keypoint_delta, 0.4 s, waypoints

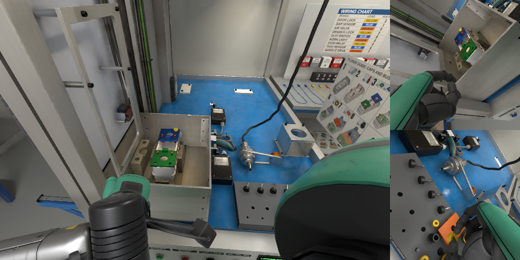R 398 514 335, 16 99 -2, -27 7 96, 5, tips 18 32 107, 19 59 108, 6 44 64, -10 42 58, -22 41 52. L -128 365 199, -35 93 7, 4 9 -100, 0, tips 33 -78 95, 29 -110 121, 5 -40 64, -10 -37 59, -22 -38 54. Base. Head -36 36. Camera 1438, 1 60 80, 100 -2 0

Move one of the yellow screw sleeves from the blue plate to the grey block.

R563534468514497506526494499t500502499i501495497m500500500r500500500l501499501 L500500500500500500500500500t500500500i501501500m500500500r500500501l500500500 B500500500
